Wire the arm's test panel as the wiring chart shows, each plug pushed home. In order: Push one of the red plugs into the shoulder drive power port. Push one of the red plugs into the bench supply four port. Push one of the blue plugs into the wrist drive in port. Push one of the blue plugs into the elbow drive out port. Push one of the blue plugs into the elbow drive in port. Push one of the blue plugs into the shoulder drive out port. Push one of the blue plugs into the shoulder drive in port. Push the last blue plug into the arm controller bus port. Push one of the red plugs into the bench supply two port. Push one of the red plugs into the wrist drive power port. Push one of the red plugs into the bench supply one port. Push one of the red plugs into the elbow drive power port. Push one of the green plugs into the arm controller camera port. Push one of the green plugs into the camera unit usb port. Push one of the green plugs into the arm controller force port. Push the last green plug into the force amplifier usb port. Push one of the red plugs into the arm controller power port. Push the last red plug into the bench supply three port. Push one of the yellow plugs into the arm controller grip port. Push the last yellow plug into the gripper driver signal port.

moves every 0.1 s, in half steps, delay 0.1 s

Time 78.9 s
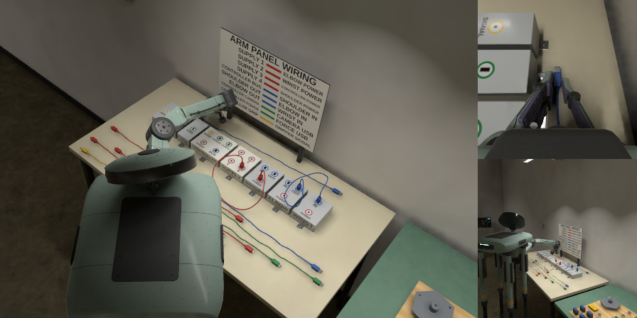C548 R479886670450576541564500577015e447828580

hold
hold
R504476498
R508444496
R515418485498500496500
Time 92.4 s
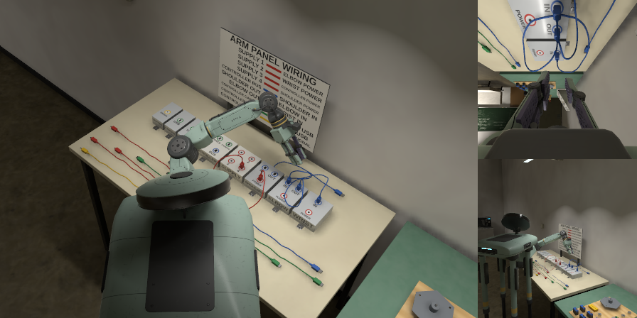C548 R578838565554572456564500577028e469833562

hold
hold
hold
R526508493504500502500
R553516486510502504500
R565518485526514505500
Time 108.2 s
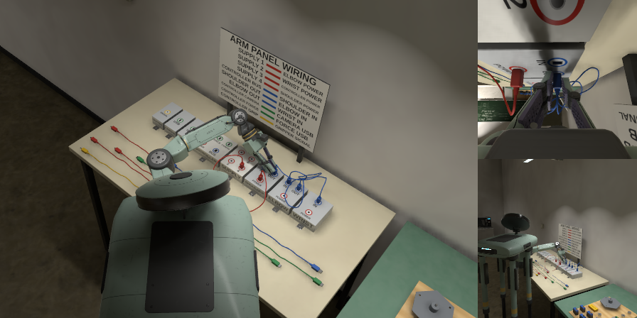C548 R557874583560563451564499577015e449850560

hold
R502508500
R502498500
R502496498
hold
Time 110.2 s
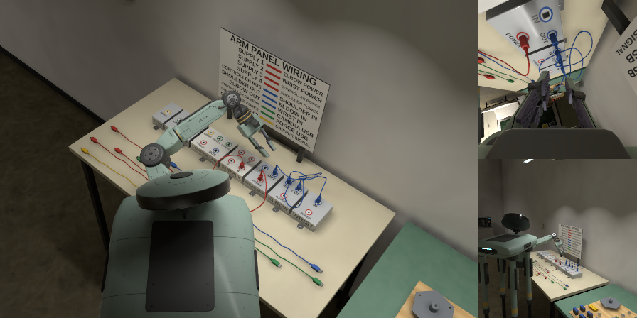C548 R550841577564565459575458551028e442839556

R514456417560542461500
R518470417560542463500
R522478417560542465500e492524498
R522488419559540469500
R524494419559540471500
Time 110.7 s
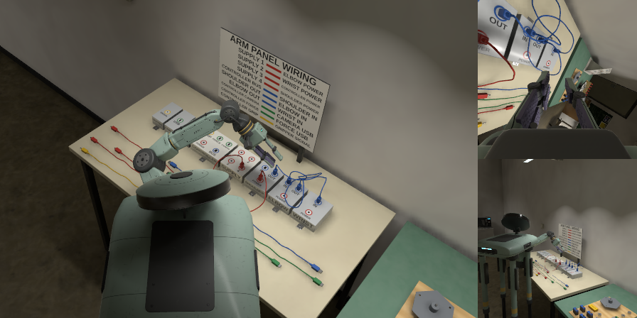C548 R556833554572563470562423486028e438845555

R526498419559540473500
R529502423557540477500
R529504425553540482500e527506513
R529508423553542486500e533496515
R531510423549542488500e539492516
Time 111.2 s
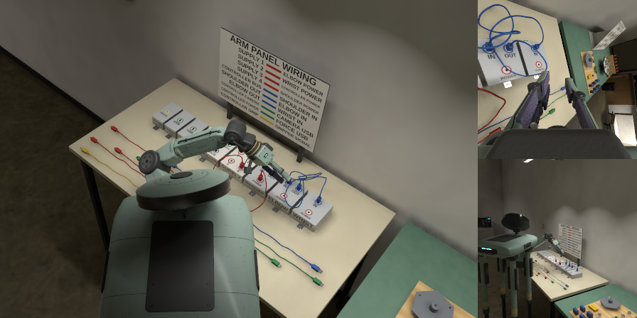C548 R563834533574562476529437428028e445848558

R533512424546542490500e549490518
R533516426542542492500e555482516
R535518426540542494500
R535522426536542496500
R537526426532542499500
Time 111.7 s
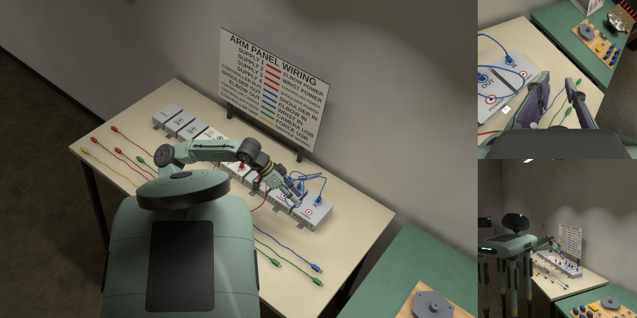C548 R572838512568568473491471405028e461843563

R539528428528544499500
R541534426524544499500
R543542424522544499500e584490502
R545554424522544497500
R545566426520544495500
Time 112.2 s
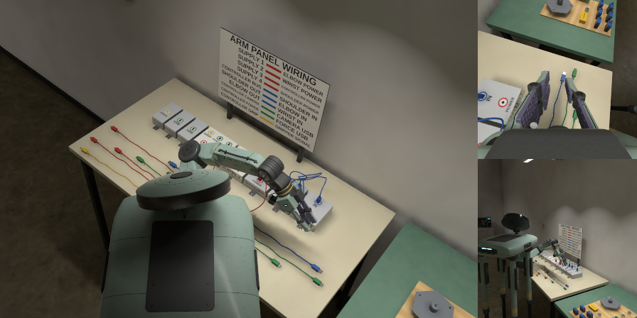C548 R584849491556575464452494413028e485841564

R541574438514534497500
R536576452508524498500
R525572469e530532497
R515566481500502500500e512526499
R510554494e504522500
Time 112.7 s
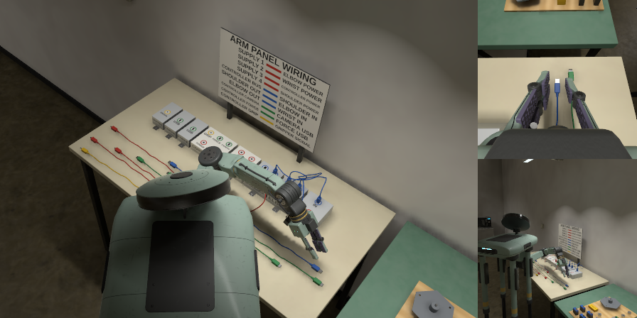C548 R592869480549577459435500424028e498848563

R506542500e496520502
R502524502
R500508502
hold
R500500500
R498502500
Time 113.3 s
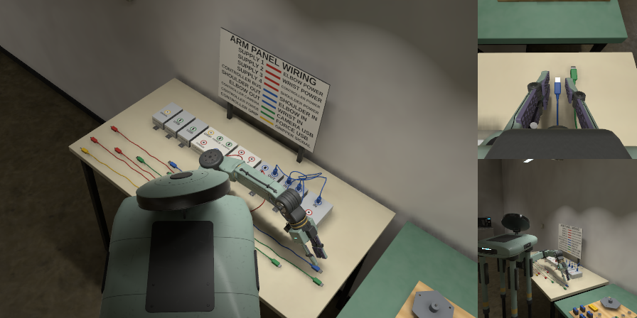C548 R593875479549577459436500423028e498851563

R492518504
R486536509
R488544509
R496540504
R500532500
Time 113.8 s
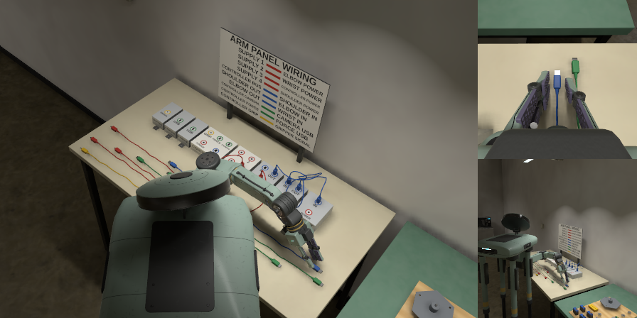C548 R591883481549577459436500423028e494857564

R500522500
R498510500
hold
hold
R500504500500500502472
hold
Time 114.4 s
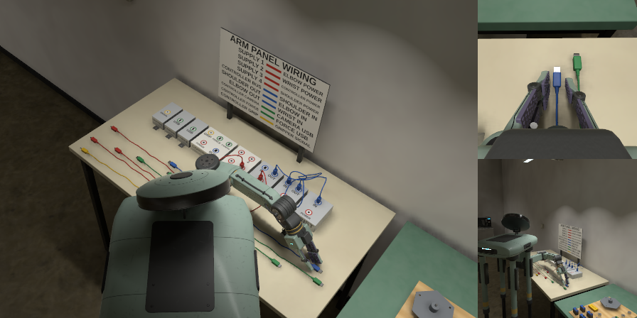C548 R591886481550576459436501423028e494859564

hold
hold
hold
hold
hold
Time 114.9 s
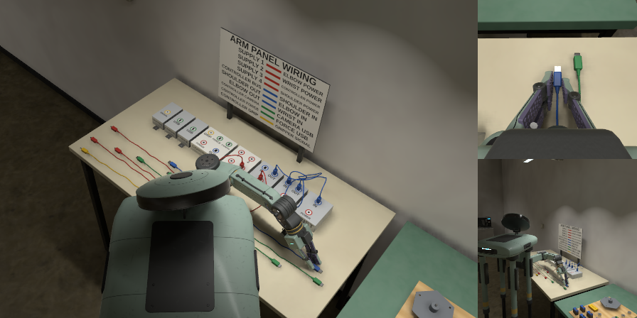C548 R591886481550577459436501423015e494859564

hold
R498472500e500480502
R496440506498500502500e500468502
R493416520494490504500e490460504
R485406533488478507500
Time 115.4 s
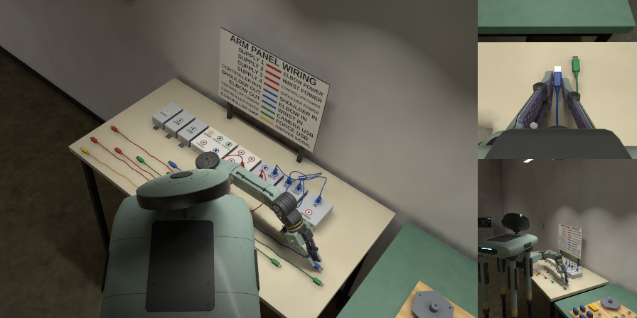C548 R590878482549577459437499423015e493853564

R480406551480466511500e454460506
R475416563475456513500e440466505
R471428571471450515500e432476503
R471442573469450515500e428484501
R473456571469452515500
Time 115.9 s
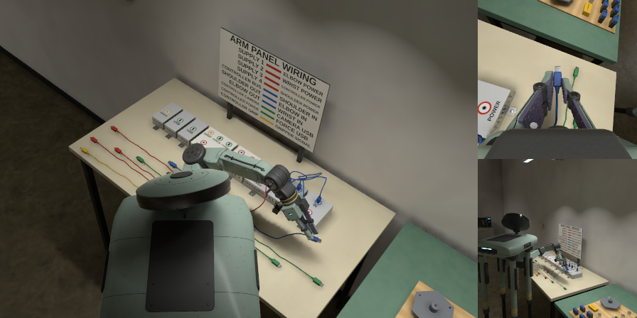C548 R584855498556574463471476408015e478845565

R471462573467450516500
R471470569467452514500
R473472571465452514500
R473476569463454516500e443490489
R473478571459452518500
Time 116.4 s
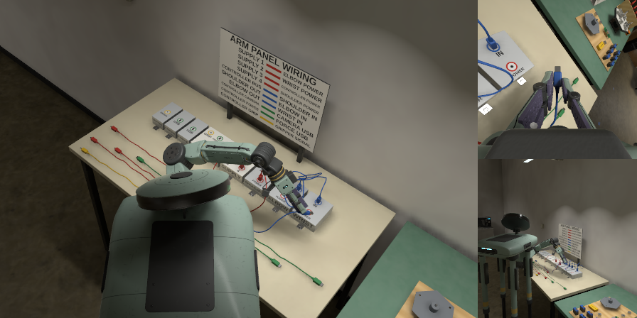C548 R576846517562571466518445418015e460844563

R473482569457452518500
R473486569457454520500
R473488571455454522500
R473490573453454524500e465486488
R473492573451456524500e469484487
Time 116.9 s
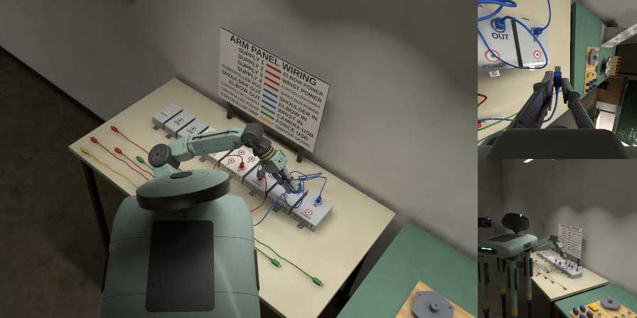C548 R569841537564568465558427464015e449842559

R471494575449454526500e475486489
R471498575449454528500e484482491
R471500577449456530500e490478492
R470504579449456530500e496476494
R468508584449456532500e500478496
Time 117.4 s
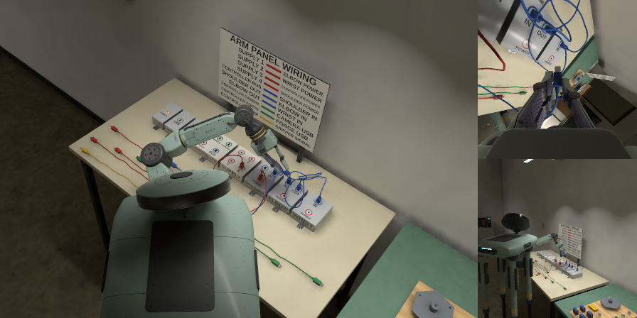C548 R561840558562567459578444527015e445837557

R466518592448456534500e508480500
R466528594450458534500
R468542588455460532500
R471554577463466528500e519520511
R479562559479480517500e513542511
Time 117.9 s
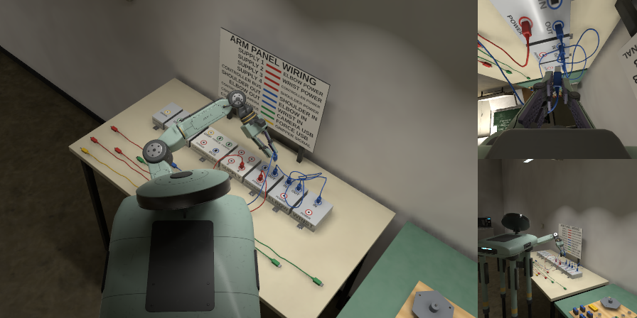C548 R552848582559564452568492573015e448837558

R488562537492494506500
R495556518
R498544508
R500524502
hold
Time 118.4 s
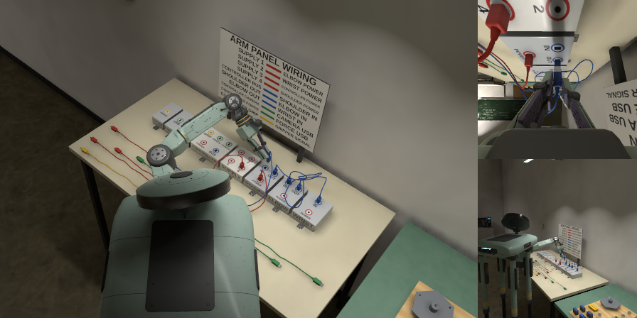C548 R549862589559564451564500577015e449845560

hold
hold
R492518504494500492500
R486534511487500485500
R488536511489500486500
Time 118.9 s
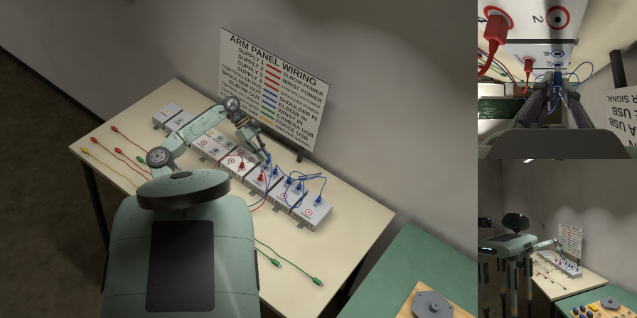C548 R548866590562559448564500577015e447850559

R496526504
R500518498
R500516498
R498518500e496504498
R500524502e496500498
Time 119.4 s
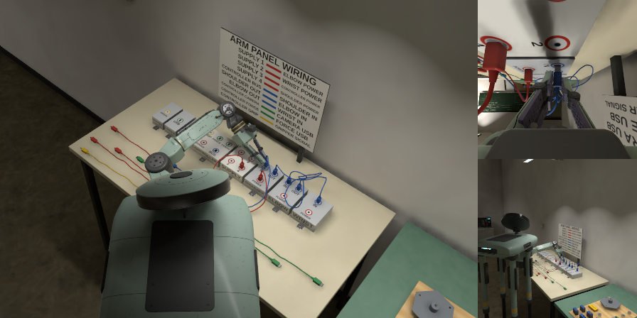C548 R547870591564555447564499577015e447855559

R500526500e500502500
hold
hold
hold
hold
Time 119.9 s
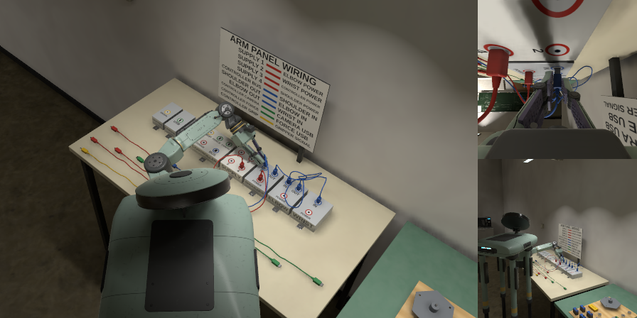C548 R546871591565555447564499577015e446855559

hold
R506522494
R506526494
hold
hold
hold
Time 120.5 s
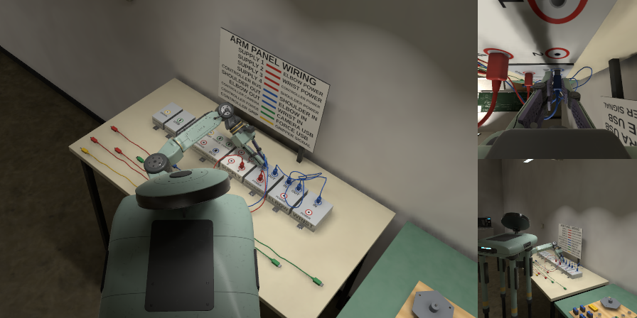C548 R546872592565555447563499577015e446855559

R508526494
R508534494
R508534494
hold
hold
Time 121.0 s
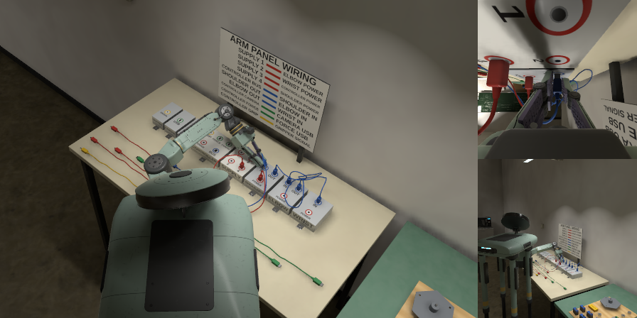C548 R546874592565555447564499577015e446856559

hold
R510510492
R510502492502500504510
R510500492500500502507
R508502494
hold
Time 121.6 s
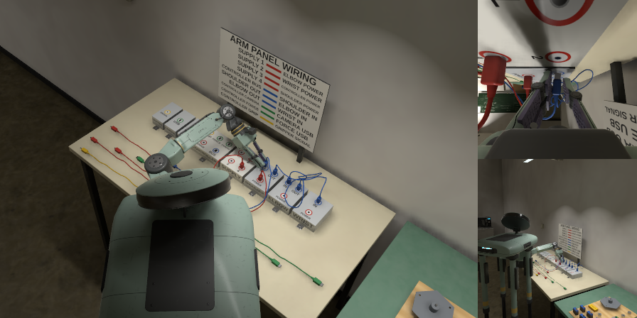C548 R547874590564556447564500577022e446856559

R500500500502500502500
R500498500506500508500
R500496502513500513500
R500494500515500517500
R500494498515500517500
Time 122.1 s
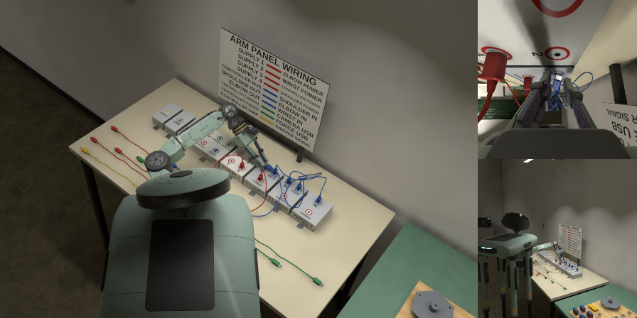C548 R547873591559565452564500577022e447850559

R500498500509500512500
hold
hold
R500500500500500500478
hold
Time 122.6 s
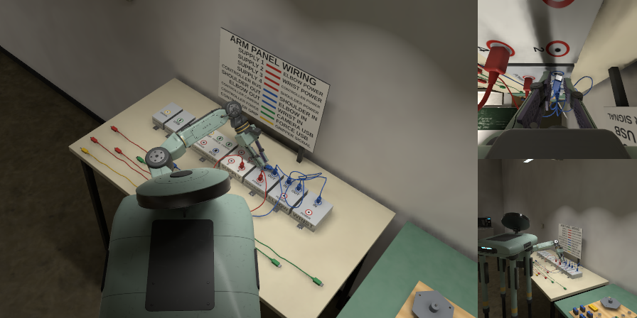C548 R547873591555570454563500577022e447847559

hold
hold
hold
hold
hold
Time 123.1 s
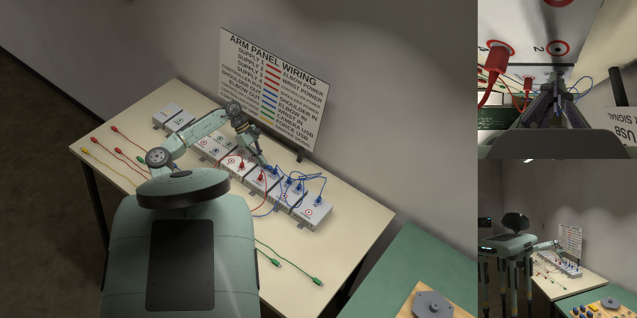C548 R547873591555570454564500577000e447847559

R500506500
R500514500
R500516500
R500514500e496498498
R500514500e496498498
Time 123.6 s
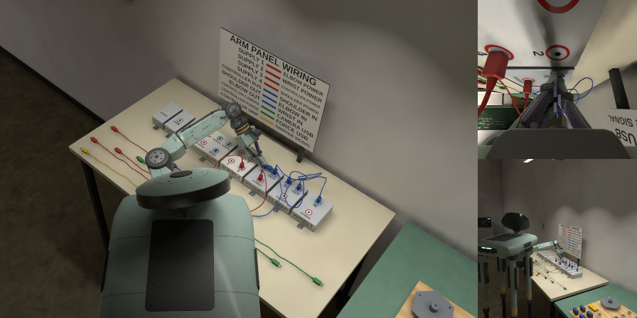C548 R547874591556570454563500577000e447848559

hold
hold
hold
R500506500
R500498500
R500496500
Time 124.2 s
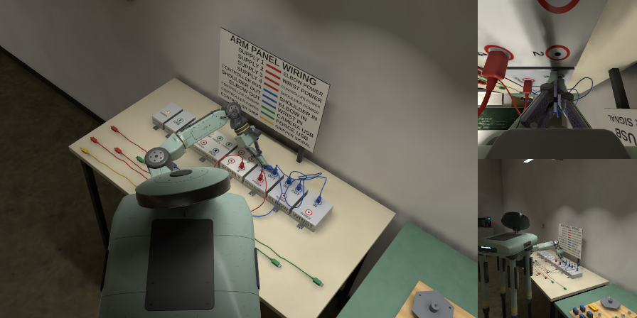C548 R547874591555570454564500577000e447847559

hold
hold
hold
R500480500
R500458498
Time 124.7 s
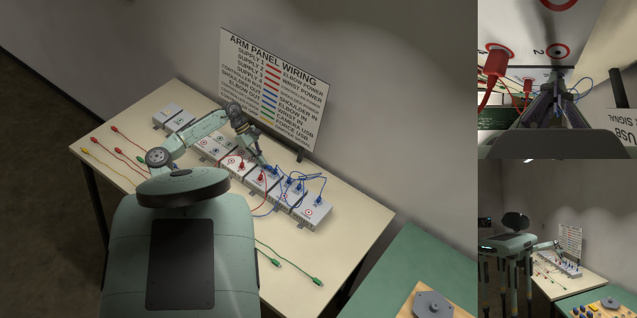C548 R547873591555570454564500577000e447847559

R508444494
R514448491
R510468494
hold
hold
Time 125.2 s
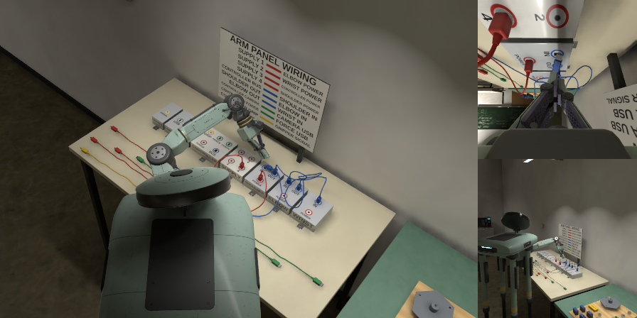C548 R549862589555570455564500577000e449842560

hold
hold
R500500500500500500536
hold
hold
hold
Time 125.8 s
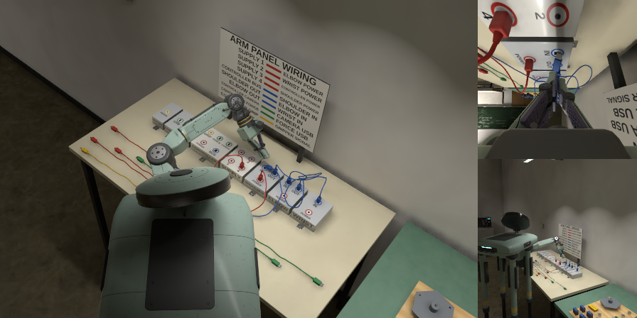C548 R549862589555570454564500577008e449842560

hold
hold
hold
hold
hold
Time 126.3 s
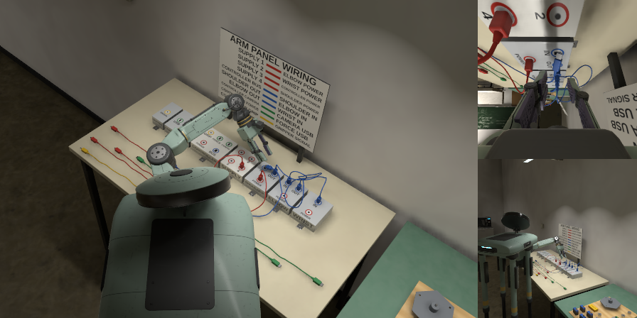C548 R549862589555570454564500577036e449842560

hold
R502494492514498507492e490468492
R505488486529496515500
R507488482537494518500
R505494484539494520500
R505498486539494520500
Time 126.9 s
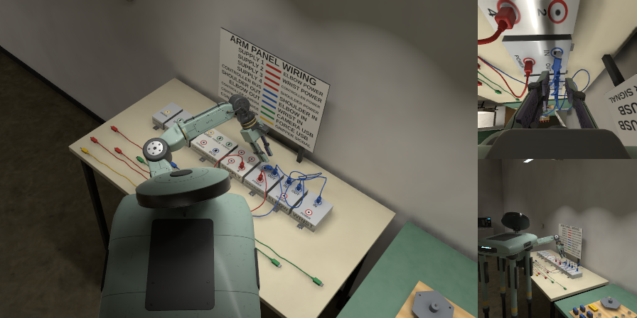C548 R550860586546585476561489578028e446829556

R507498486539494522500
R505500486537494522500e509452488
R505502486535496522500e516474497
R505502488533496523500e524494507
R507502488533496523500e531498511
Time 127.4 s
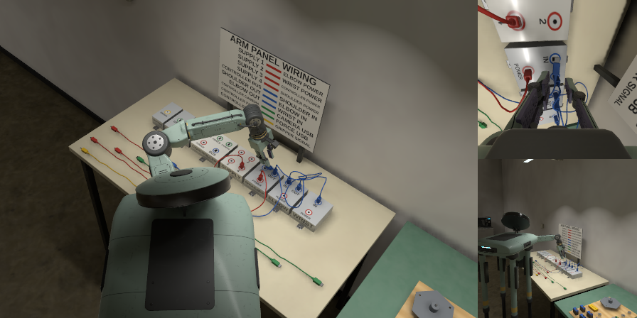C548 R552860582527596510562475575028e449819554

R507504486533494523500e534486506
R507506486533494523500e538488508
R505510486529496521500e538488506
R505512488523498517500e534494506
R504508494514498509500e522498505
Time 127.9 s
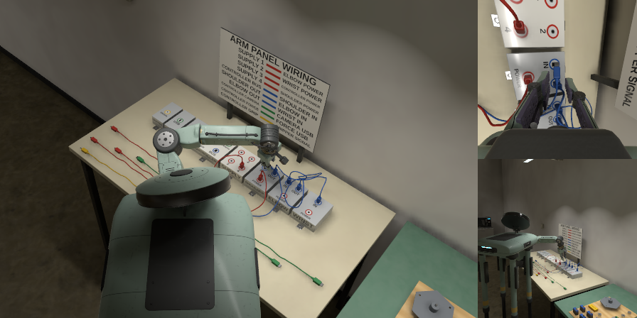C548 R553862579508592537564467569028e459817556

hold
hold
hold
R501510512496498500500
R501522522496494498500
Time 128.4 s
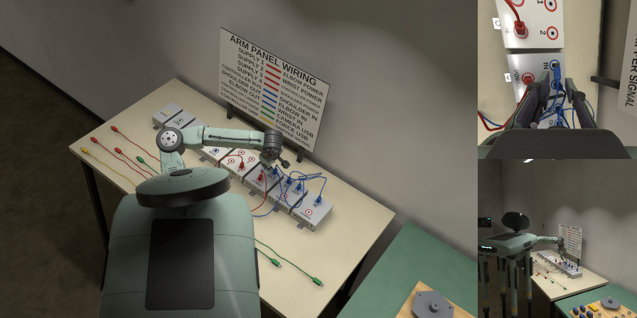C548 R554863579506592539564466569028e460817557

R503528518
R502526510498498498500
R500522502
R500516500
R500508500
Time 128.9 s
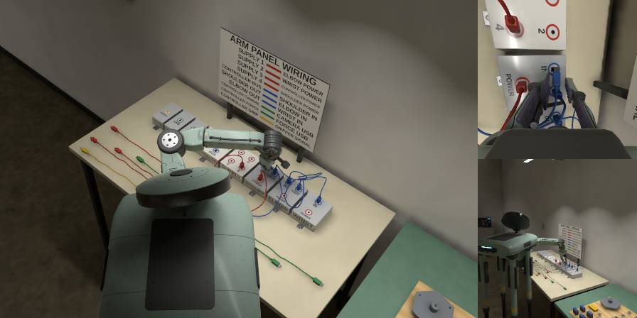C548 R554870582507593537562467571028e460821558

hold
hold
R500500500500500500472
hold
hold
hold
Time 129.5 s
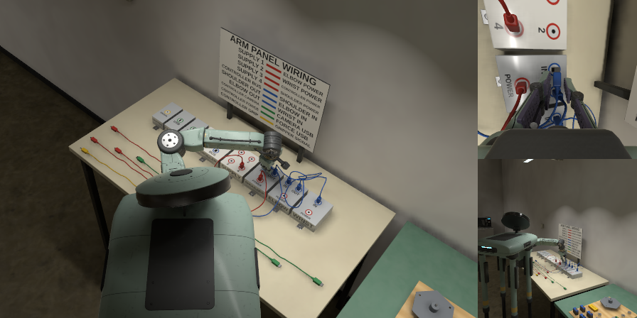C548 R554870582507593537562467571016e460821558

hold
hold
hold
hold
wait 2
R496488502496502496500
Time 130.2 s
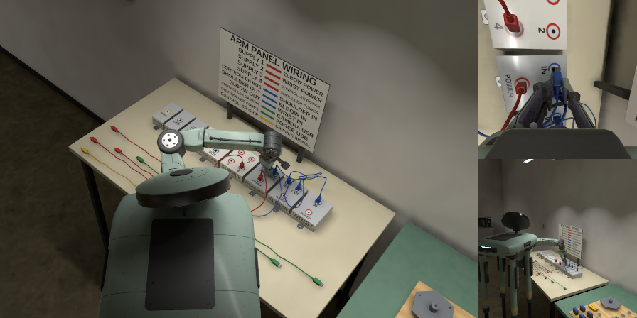C548 R554870582507593537562467571015e460821558

R494478506488502491500
R492478508477504483500
R492484508467506477500e466538502
R492486510463506474500
R494488510463506474500
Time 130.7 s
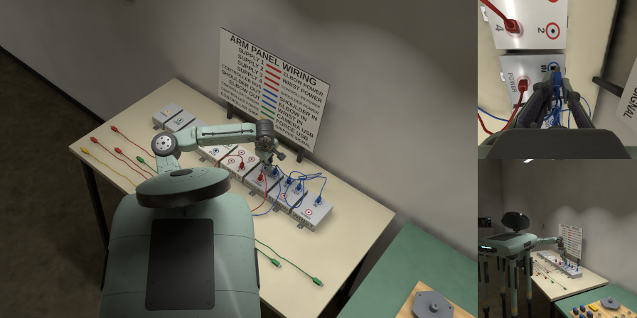C548 R552865584521596518560473575015e452829558

R494490510461508476500
R494492510463508478500
R492494510463506478500
R494494508463506478500
R494494508465506478500
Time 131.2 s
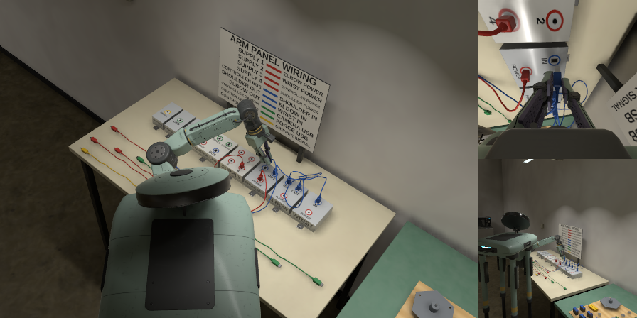C548 R551863586542589482560487579015e450844560

R494494510465506480500e508538506
R494494510467506481500e514534505
R494498510471506483500e516532505
R496500506482504491500e512520503
hold
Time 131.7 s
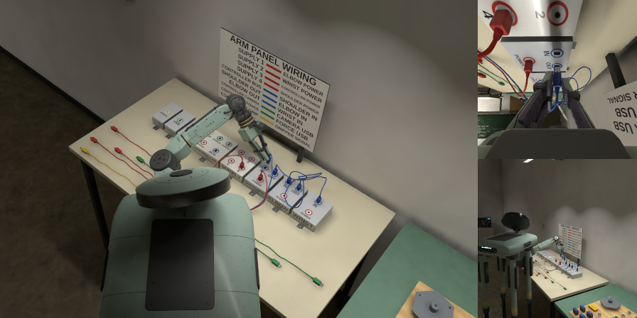C548 R549862589555571455564499577015e453853561

R500500498500500500500
R500500500
hold
hold
R494514506
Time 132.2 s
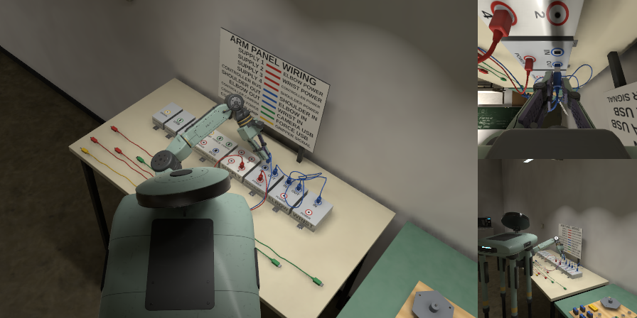C548 R549861589555570454564500577015e453853561

R488528511
R490532508
R496524502
R498518500
R500516500
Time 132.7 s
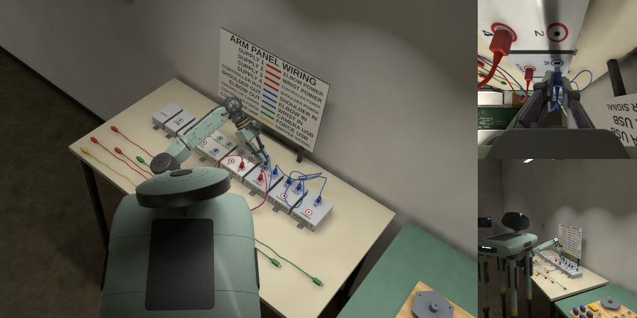C548 R547868590555570454564500577015e452857561

R500518500
R500518500
R500520500
R500524500
R500528500e496506498
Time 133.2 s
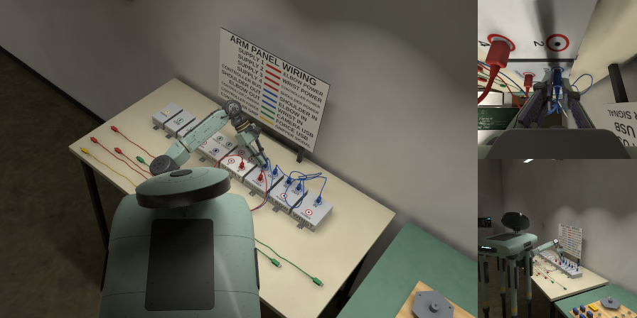C548 R547871590556569454564499577015e451860560

R502532500
R502526500
hold
hold
hold
